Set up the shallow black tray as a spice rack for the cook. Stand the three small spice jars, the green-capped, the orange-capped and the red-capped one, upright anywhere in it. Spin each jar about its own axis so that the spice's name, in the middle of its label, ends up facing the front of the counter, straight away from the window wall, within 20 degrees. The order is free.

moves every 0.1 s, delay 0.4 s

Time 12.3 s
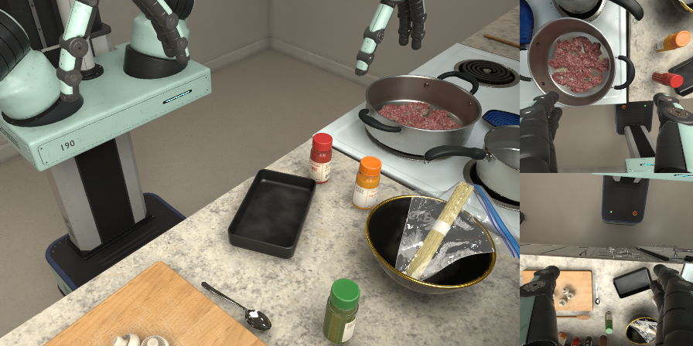C538 R447569404500600500569500572152t500408677i515590678m485590678e363496434 L561591467500600500431500428152t500592677i515409678m485409678e494513525

hold
R502500501500501500500t500504500i500497500m500497500
R504501502500502500500t500507500i500493500m500493500
R513504505500506500500t500510500i500490500m500490500
R525507509500511500500t500510500i500490500m500490500
R540512514500518500500t500509499i500490499m500490499
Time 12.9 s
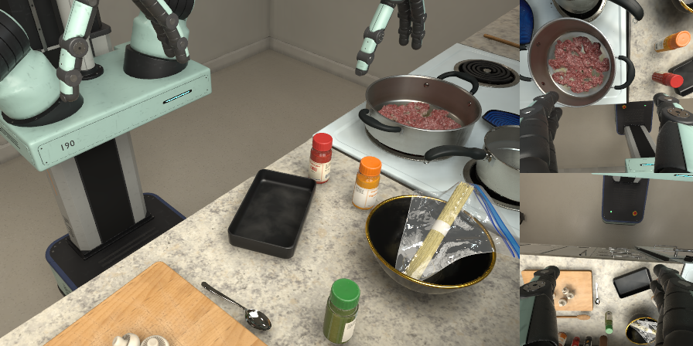C538 R447569404500600500569500572152t500408677i515590678m485590678e363496434 L561591467500600500431500428152t500592677i515409678m485409678e494513525

R552518518500524500500t500507499i500490499m500490499
R558522521500528500500t500506500i500490500m500490500
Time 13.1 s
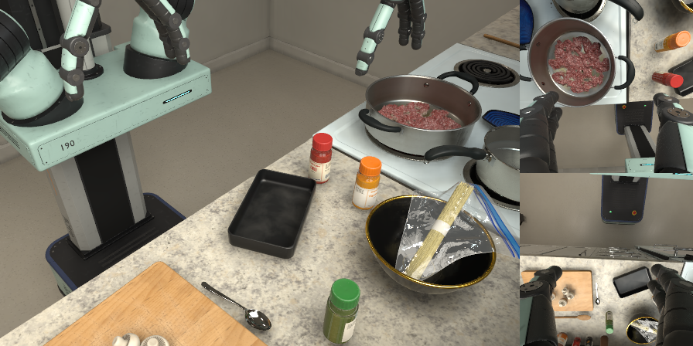C538 R448570405500600500571500570148t500414677i515585679m485585679e364496434 L561591467500600500431500428152t500592677i515409678m485409678e494513525

R559523523500529499500t500506500i500490500m500490500
R558524522500530499500t500507500i500489500m500489500
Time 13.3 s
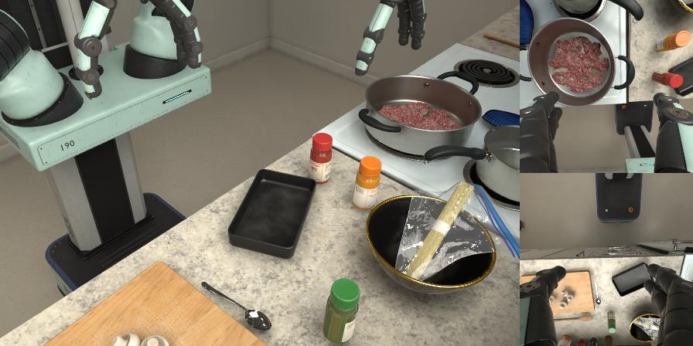C538 R454571407500600500578500563135t500421677i515578679m485578679e368497433 L561591467500600500431500428152t500592677i515409678m485409678e494513525

R557526521500530499500t500508500i500488500m500488500
R555530520500530499500t500508500i500488500m500488500
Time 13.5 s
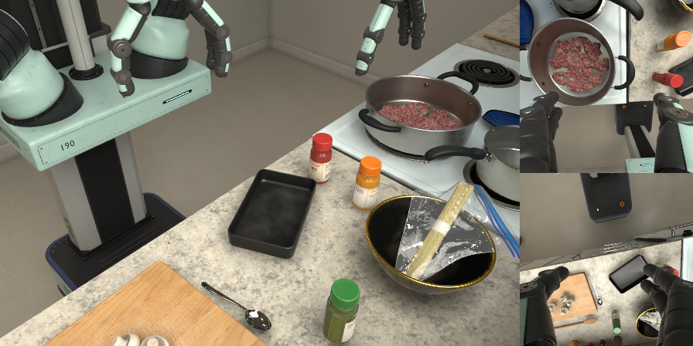C538 R469577412499600500591501542121t500426676i515570678m485570678e383500433 L561591467500600500431500428152t500592677i515409678m485409678e494513525

R554532520499530499500t500508500i500495500m500495500
R551532519499530499500t500508500i500495500m500495500
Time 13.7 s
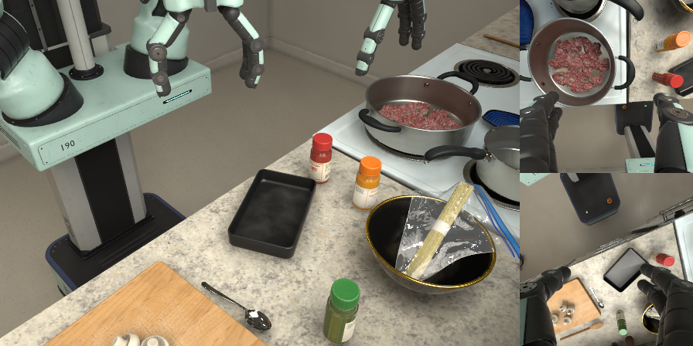C538 R481582417499600500598501522111t500430677i515563678m485563678e395504434 L561591467500600500431500428152t500592677i515409678m485409678e494513525

R548532518500530498500t500509500i500496500m500496500
R544532515500529498500t500509500i500496500m500496500
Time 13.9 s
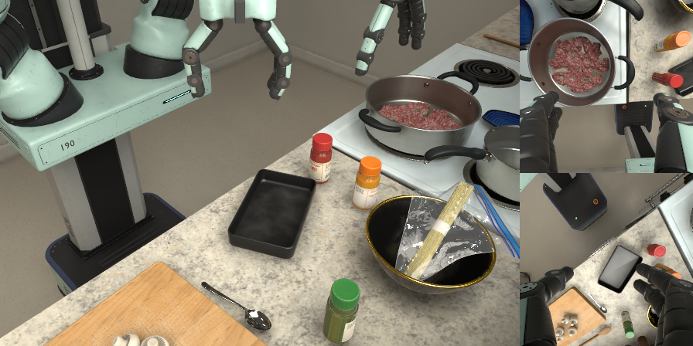C538 R493588421499600501600501500099t500435677i515556678m485556678e406509436 L561591467500600500431500428152t500592677i515409678m485409678e494512525

R542532513500528498500t500502500i500496500m500496500
R535529511499525499500t500512499i500488499m500488499
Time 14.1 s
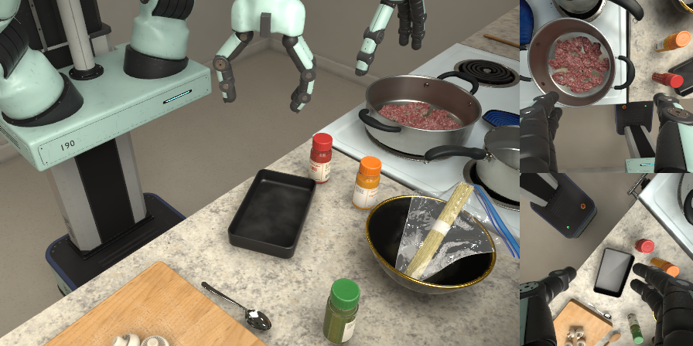C538 R503595425498600500598502479091t500440677i515554678m485554678e417516439 L561591467500600500431500428152t500592677i515409678m485409678e494513525

R527524509499521499500t500502500i500499500m500499500
R517516506500514499500t500507500i500497500m500497500
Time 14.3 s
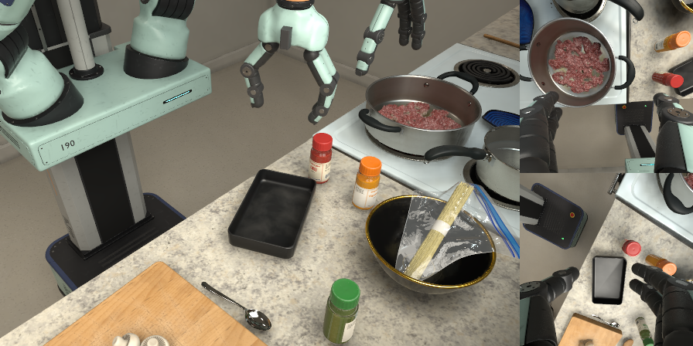C538 R511600428499600501593501463085t500444677i515551678m485551678e422519441 L561591467500600500431500428152t500592677i515409678m485409678e494512525

R508508502500508499500t500497500i500506500m500506500
R503503500i500504500m500504500
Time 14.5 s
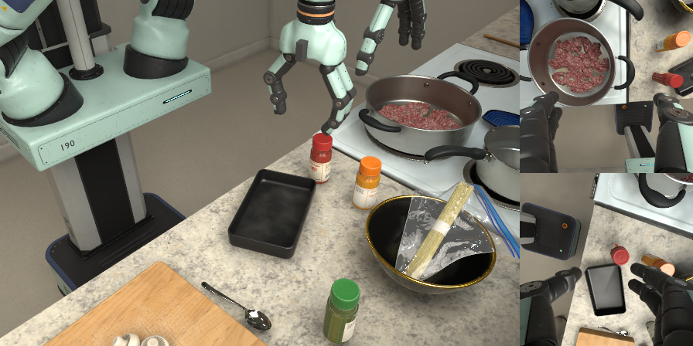C538 R521608431499600500581501442077t500448677i515547678m485547678e434530445 L561591467500600500431500428152t500592677i515409678m485409678e494513525

R501500499500501499500
hold
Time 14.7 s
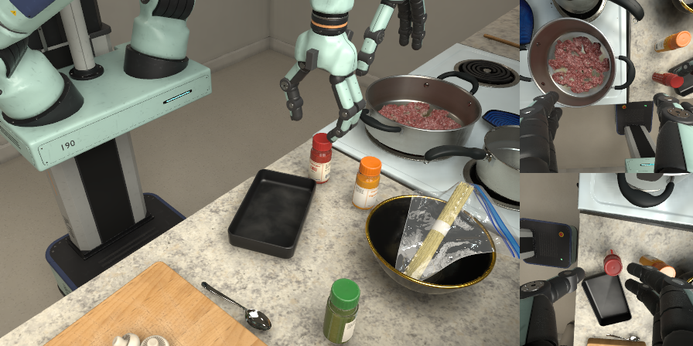C538 R524611433499600500575501434071t500451676i515545678m485545678e436533446 L561591468500600500431500428152t500592677i515409678m485409678e494513525

hold
hold
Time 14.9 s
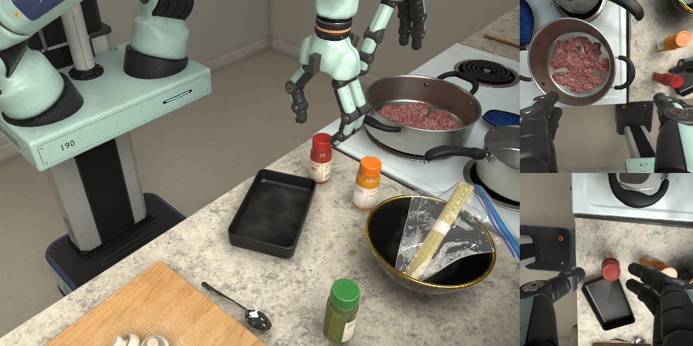C538 R525612433499600500572501431075t500450676i515548678m485548678e439536447 L561591467500600500431500428152t500592677i515409678m485409678e494513525

R501503499500500499500t500502500i500498500m500498500
R502507498t500506500i500494500m500494500
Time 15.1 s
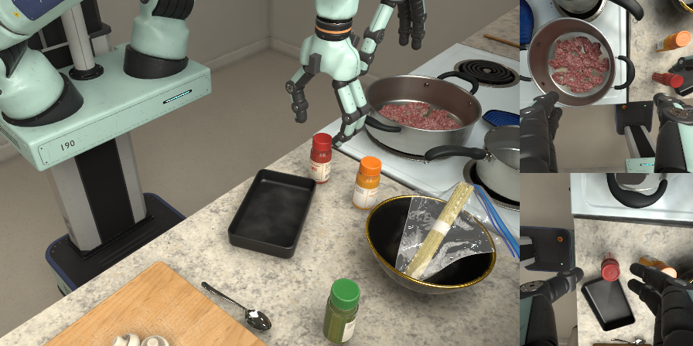C538 R525612433499600500572501431077t500449676i515549678m485549678e438536447 L561591467500600500431500428152t500592677i515409678m485409678e494513525

R502511498t500509500i500491500m500491500
R501513498t500511500i500489500m500489500
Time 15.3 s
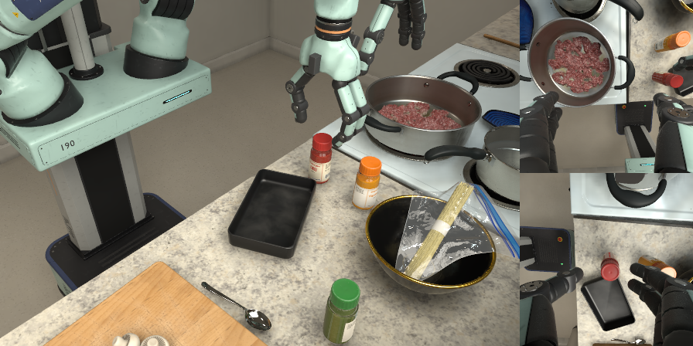C538 R525612433500600500572500431077t500449676i515549678m485549678e438535447 L561591467500600500431500428152t500592677i515409678m485409678e494513525

R500512499t500511500i500489500m500489500
R500509499t500511500i500488500m500488500
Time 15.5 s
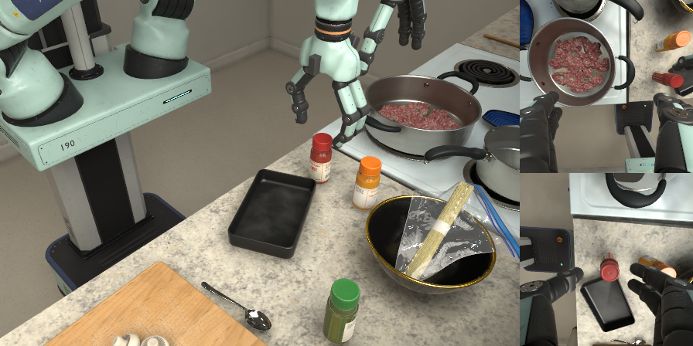C538 R526614432500600500572500431074t500451676i515548678m485547678e438536446 L561591467500600500431500428152t500592677i515409678m485409678e494513525

R500505499t500511500i500488500m500488500
Rt500501500i500499500m500499500
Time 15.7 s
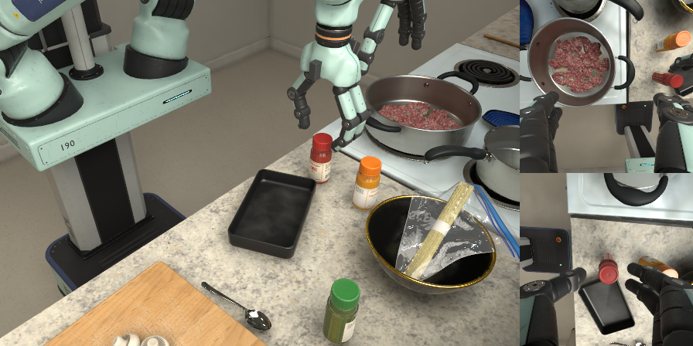C538 R526616432500600500572500431061t500458676i515541678m485541678e439537446 L561591467500600500431500428152t500592677i515409678m485409678e494513525

R500500500t500508498i500495499m500495499
Rt500501500i500499500m500499500
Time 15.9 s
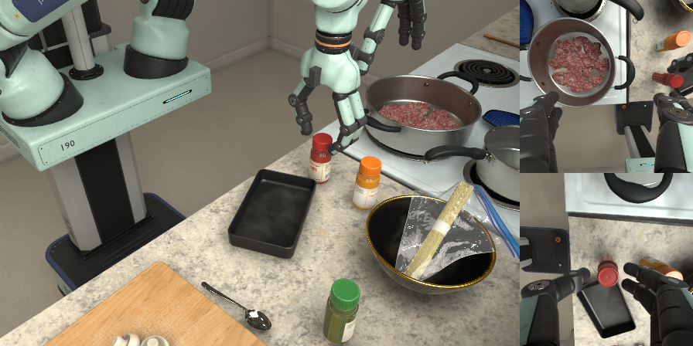C538 R526619432500600500572500431047t500465676i515534678m485534678e439537446 L561591467500600500431500428152t500592677i515409678m485409678e494513525

Rt500504500i500496500m500496500
Rt500497501i500496500m500501500
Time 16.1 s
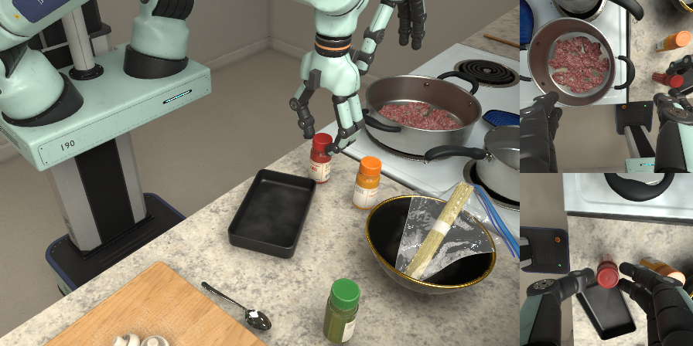C538 R526619432500600500572500431037t500469676i515529678m485529678e439537446 L561591467500600500431500428152t500592677i515409678m485409678e494513525

R500493500t500506499i500496499m500495499
R500483500t500514495i500491497m500489497
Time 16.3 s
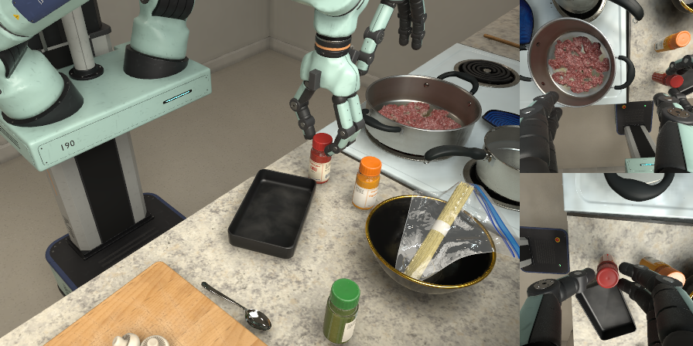C538 R526619432500600500572500431035t500471676i515529678m485529678e439537446 L561591467500600500431500428152t500592677i515409678m485409678e494513525

R499471498500502500500t500512496i500493497m500491497
R496464495500506500500t500512496i500492497m500490497
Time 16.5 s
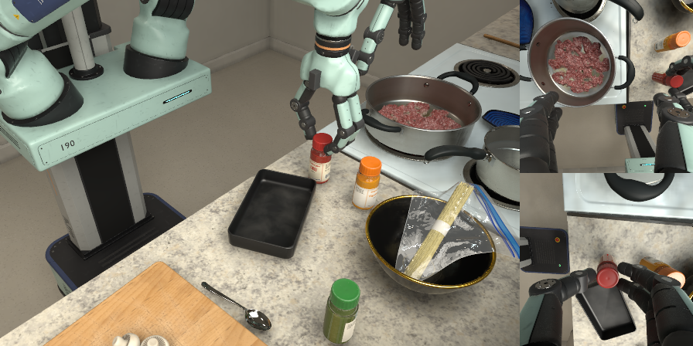C538 R526619432500600500572500431034t500472676i515527678m485528678e439537446 L561591467500600500431500428152t500592677i515409678m485409678e494513525

R490470486500516500500t500513495i500490497m500487496
R483483476500527500500t500516495i500488497m500486496
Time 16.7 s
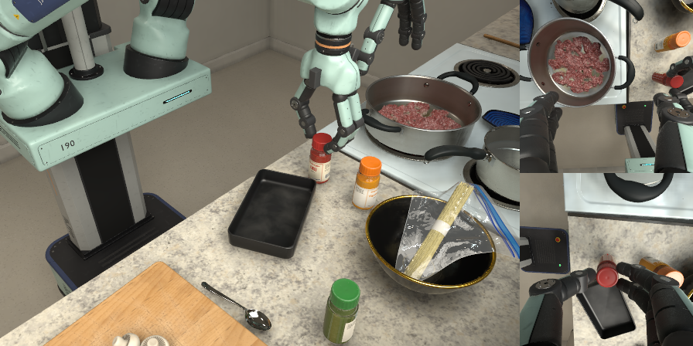C538 R526616432500600500572500431030t500473676i515525677m485527678e439537446 L561591467500600500431500428152t500592677i515409678m485409678e494513525

R478494467500536500500t500519493i500486496m500483495
R475498464500540500500t500521492i500485495m500481494
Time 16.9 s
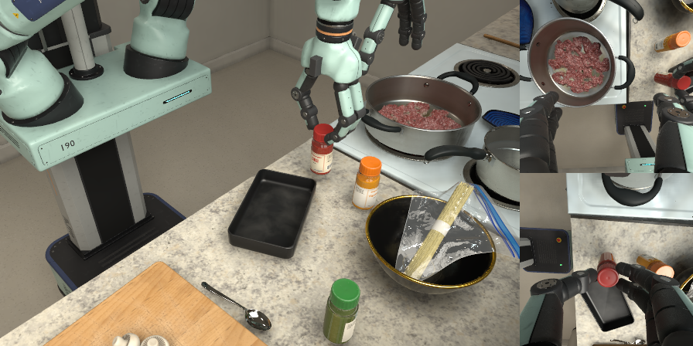C538 R526611431501600500570500429029t500474675i515524677m485527677e439536446 L561591467500600500431500428152t500592677i515409678m485409678e494513525

R474500462500542500500t500519492i500486495m500483494
R473500461500542500500
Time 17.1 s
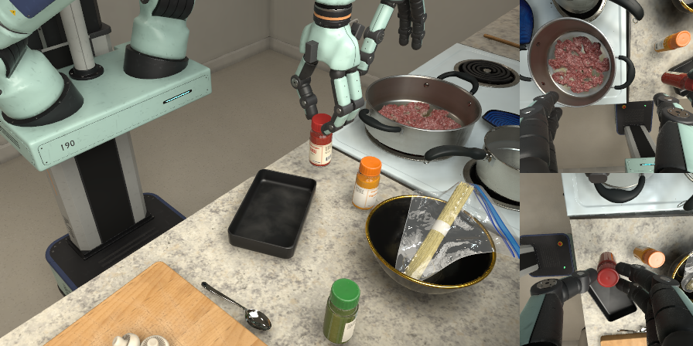C538 R524605428501600500560500420029t500474675i515524677m485527677e437533446 L561591468500600500431500428152t500592677i515409678m485409678e494513525

R473500460500542500500t500519493i500487496
R473500459500542500500
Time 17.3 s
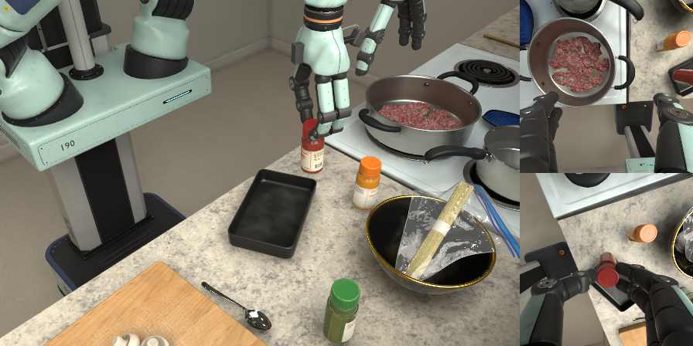C538 R519604420501600500536500407028t500475675i515524677m485527677e433530444 L561591467500600500431500428152t500592677i515409678m485409678e494513525

R476501461500541500500
R478504465500538500500
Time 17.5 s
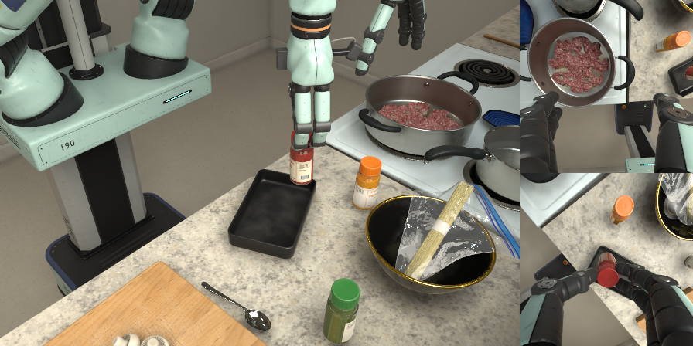C538 R512605410501600500498500400028t500475675i515523677m485526677e428525440 L561591467500600500431500428152t500592677i515409678m485409678e494513525

R484505475500528501500
R490506485500516501500
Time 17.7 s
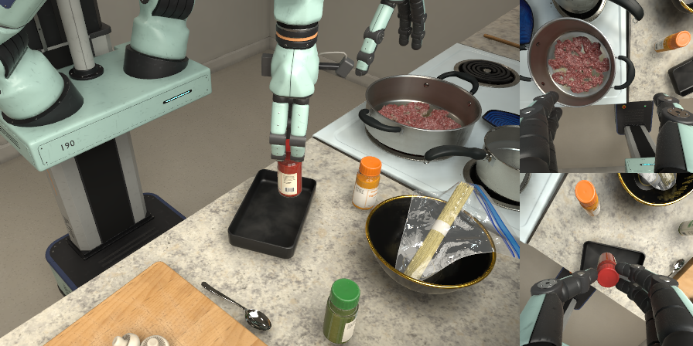C538 R506605402501600500468500405028t500475675i515523677m485526677e425523438 L561591467500600500431500428152t500592677i515409678m485409678e494513525

R496504494499507500500t500518493
R499501498499502500500
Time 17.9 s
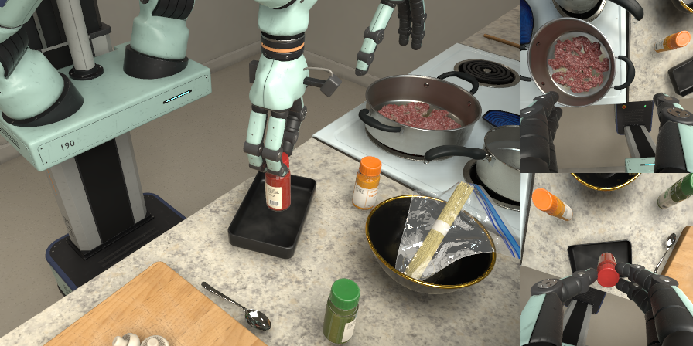C538 R502606394501600500443500418028t500475675i515523677m485526677e424523436 L561591467500600500431500428152t500592677i515409678m485409678e494513525

hold
hold
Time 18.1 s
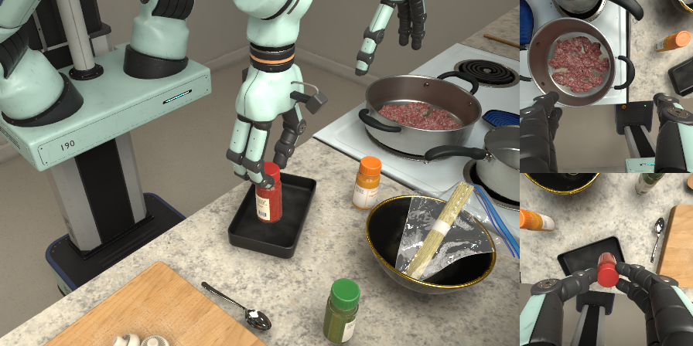C538 R499607391500600500432500427028t500475675i515523677m485526677e423523435 L561591467500600500431500428152t500592677i515409678m485409678e494513525

R499505500
R499510500
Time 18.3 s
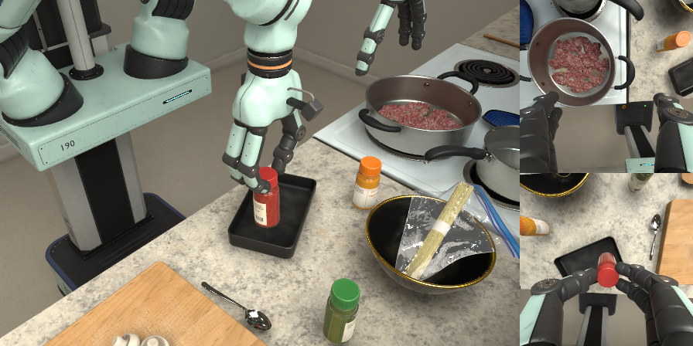C538 R499607390501600499430500428028t500475675i515523677m485526677e423523435 L561591467500600500431500428152t500592677i515409678m485409678e494513525

R499515500
R499518499
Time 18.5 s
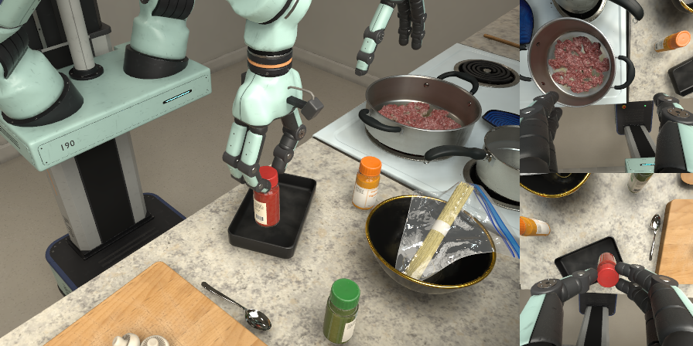C538 R499607390500600499431500428027t500475675i515523677m485526677e423523435 L561591467500600500431500428152t500592677i515409678m485409678e494513525

R499518499
R498515499
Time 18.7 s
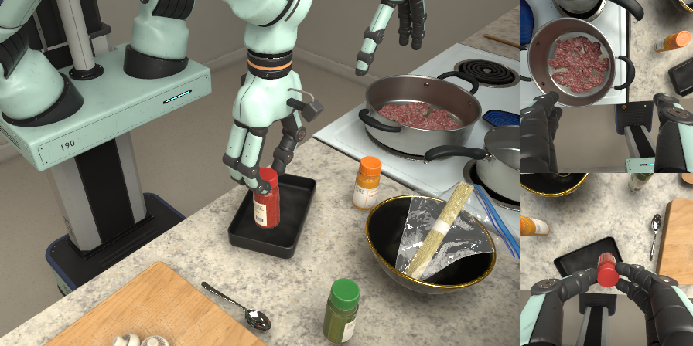C538 R499609390500600499431500428027t500475675i515523677m485526677e423523435 L561591467500600500431500428152t500592677i515409678m485409678e494513525

R499510500
R500506500
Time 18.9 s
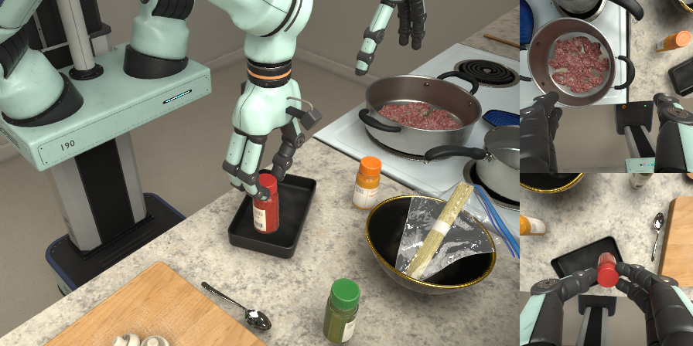C538 R499613390500600499431500428027t500475675i515523677m485526677e424524435 L561591467500600500431500428152t500592677i515409678m485409678e494513525

hold
hold
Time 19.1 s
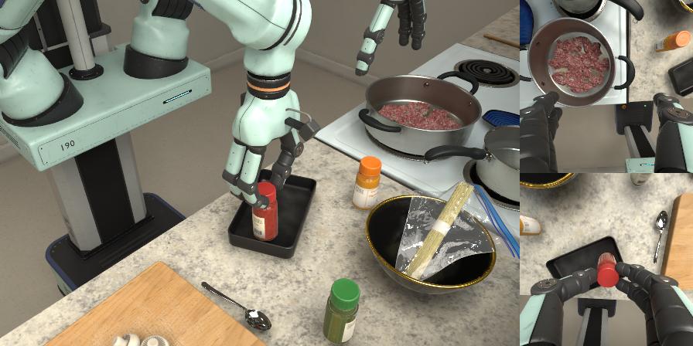C538 R499616390500600499431500428027t500475675i515523677m485526677e424524434 L561591467500600500431500428152t500592677i515409678m485409678e494513525

R499505501t500514495i500490497m500487496
R499505501t500505499i500497499m500496499
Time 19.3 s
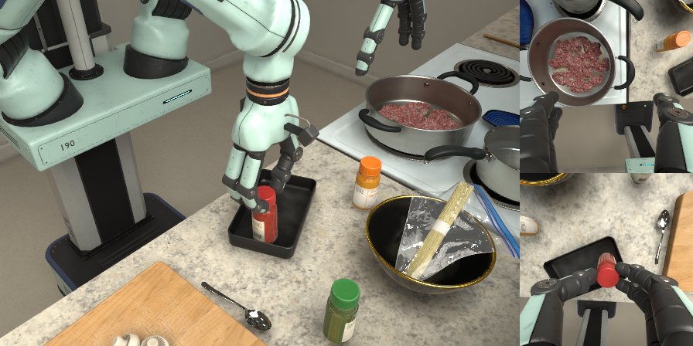C538 R499618390500600499431500428027t500475675i515523677m485526677e425525434 L561591467500600500431500428152t500592677i515409678m485409678e494513525

Rt500499500i500501500m500500501
Rm500501500
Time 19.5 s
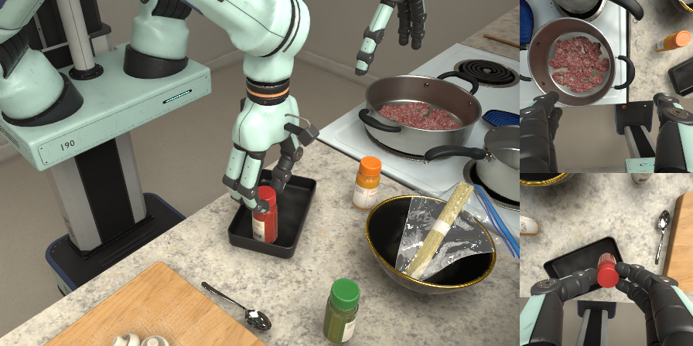C538 R499618389500600499431500428027t500475675i515523677m485526677e425525434 L561591467500600500431500428152t500592677i515409678m485409678e494513525

Rt500499500i500501500
Ri500501500m500501500
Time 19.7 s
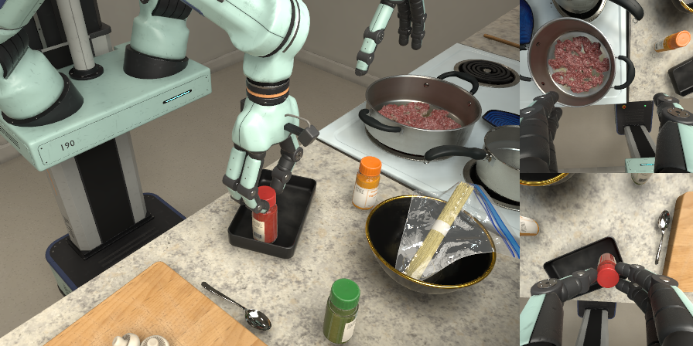C538 R499618390501600499431500428028t500474675i515523677m485526677e425525434 L561591468500600500431500428152t500592677i515409678m485409678e494513525

Rt500498500i500503500m500503500
Rt500493500i500509500m500508500
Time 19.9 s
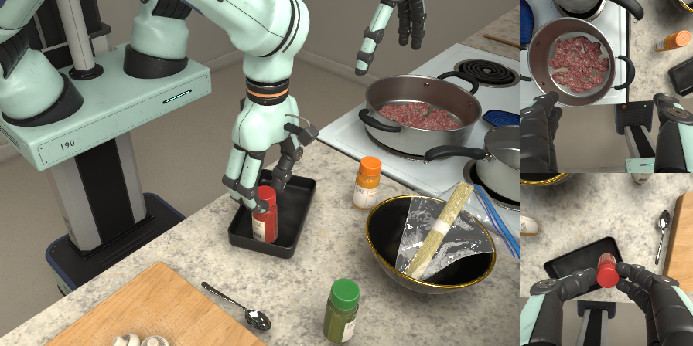C538 R499618390501600499431500428031t500473675i515525677m485527677e425525434 L561591467500600500431500428152t500592677i515409678m485409678e494513525

Rt500490501i500511501m500509501
Rt500493501i500507501m500505501
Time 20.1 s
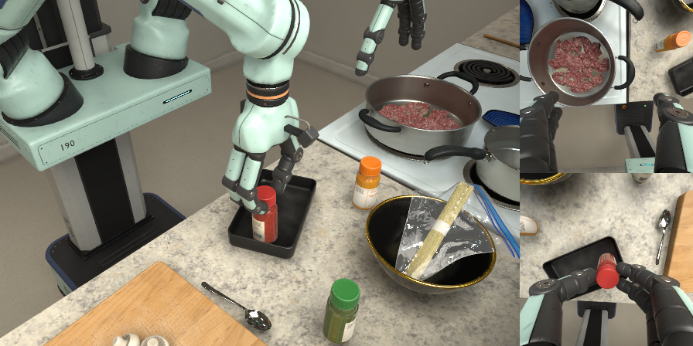C538 R499618390500600499431500428032t500472675i515525677m485528677e425525434 L561591467500600500431500428152t500592677i515409678m485409678e494513525

R500497500
R500491501t500496500i500504500m500503500
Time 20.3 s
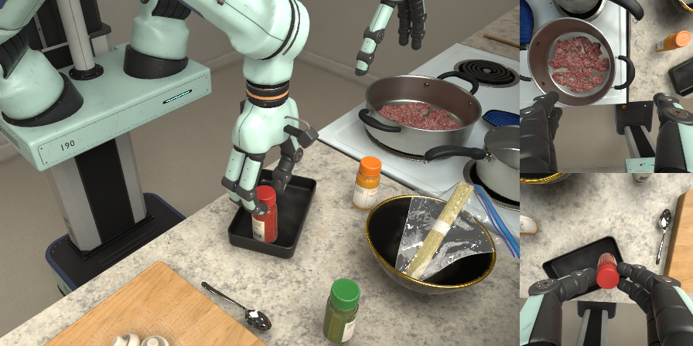C538 R498619390500600499431500428037t500470676i515528677m485531677e425525434 L561591467500600500431500428152t500592677i515409678m485409678e494513525

R501483500t500493500i500507500m500506500
R503476496500500499500t500490500i500510500m500510500
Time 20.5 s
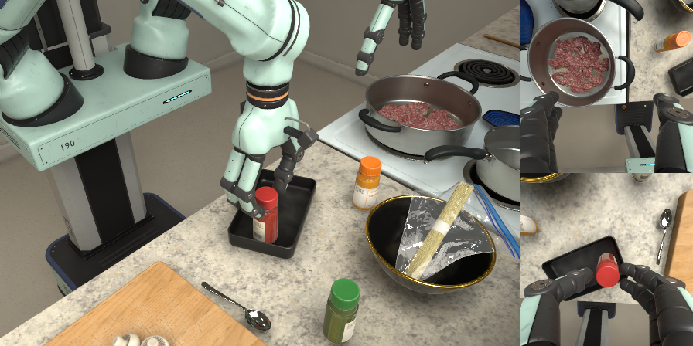C538 R498619390500600499431500428047t500465676i515534677m485536678e425525434 L561591467500600500431500428152t500592677i515409678m485409678e494513525

R507475488498500497500t500489500i500511500m500511500
R514482474495500494500t500489500i500512500m500512500
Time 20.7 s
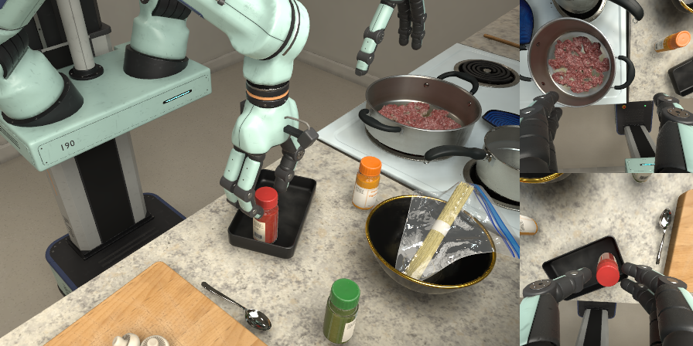C538 R498618390500600499431500428050t500463676i515535678m485536678e425525434 L561591467500600500431500428152t500592677i515409678m485409678e494513525

R521490462492500492500t500489500i500512500m500512500
R525496452490500490500t500489500i500512500m500512500
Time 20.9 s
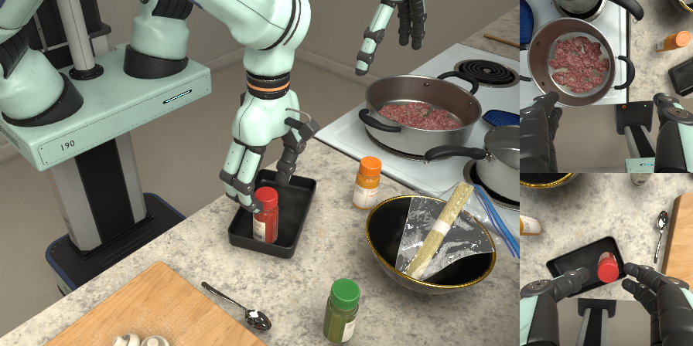C538 R499613389501600499431500428062t500457676i515541678m485541678e424524434 L561591467500600500431500428152t500592677i515409678m485409678e494513525

R527500448489500489500t500490500i500510500m500509500
R527503446489500488500
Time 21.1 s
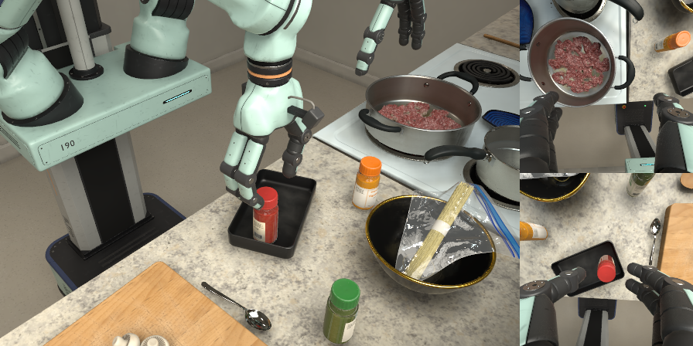C538 R502608385505600496431500428076t500450676i515548678m485548678e424524433 L561591467500600500431500428152t500592677i515409678m485409678e494513525

R526505448490500488500
R524506451490500489500
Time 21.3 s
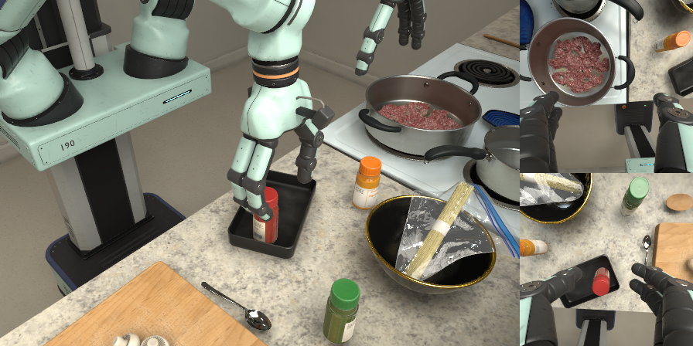C538 R507607375511599489431500428090t500443677i515555678m485556678e425528430 L561591467500600500431500428152t500592677i515409678m485409678e494513525

R520507459491500491500
R512507475494500494500
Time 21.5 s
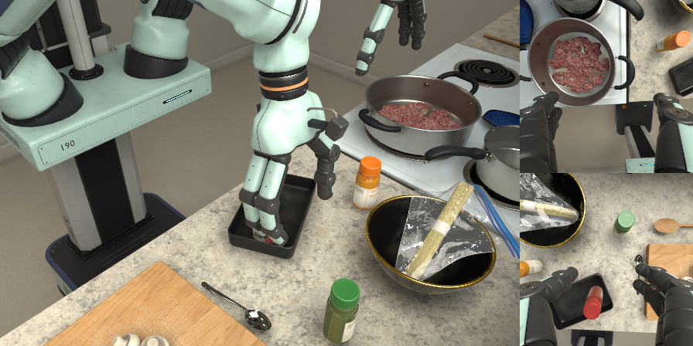C538 R513608364519597482431500428100t500438677i515560678m485560678e427533426 L561591467500600500431500428152t500592677i515409678m485409678e494513525

R505506490
R502503498499500498500
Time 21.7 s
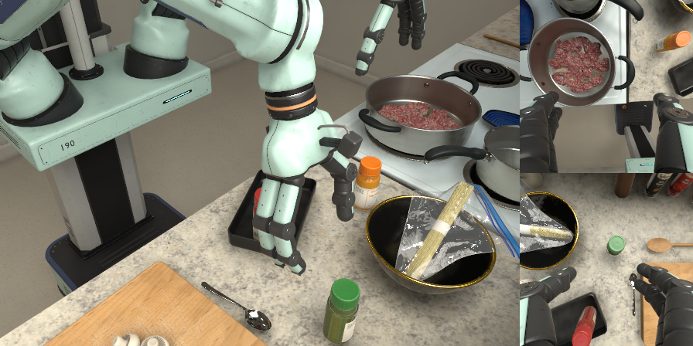C538 R518609353525594476431500428101t500437676i515561678m485561678e429539422 L561591467500600500431500428152t500592677i515409678m485409678e494513525

hold
hold
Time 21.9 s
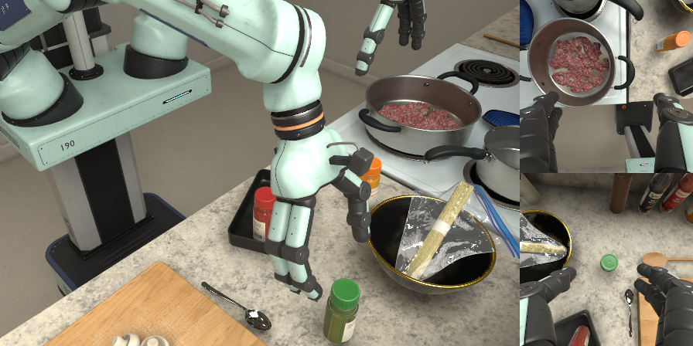C538 R521610347529591472431500428101t500437676i515561678m485561678e430542420 L561591467500600500431500428152t500592677i515409678m485409678e494513525

hold
R500500500
